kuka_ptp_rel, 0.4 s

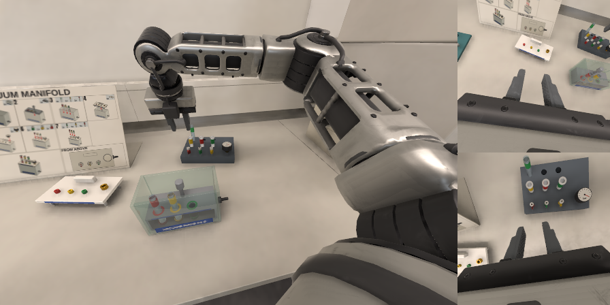R joints 113 33 -100 90 -94 90 84, 538 -175 185, 34 -18 -92, -47 -88 0, 32. L joints 94 93 -58 139 -84 66 27, 373 254 260, 71 -34 -62, -43 -90 0, 32. Torso joints 405. Base. Head -35 36. Camera 111 -51 393, 66 -47 -59, -58 -82 0

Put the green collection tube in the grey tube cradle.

R: PTP_REL {A1 -4.90, A2 -5.61, A3 -1.41, A4 -23.00, A5 -3.49, A6 -4.65, A7 -12.01}
L: PTP_REL {A1 -0.01, A2 0.05, A3 -0.03, A4 -0.02, A5 0.03, A6 -0.05, A7 -0.07}
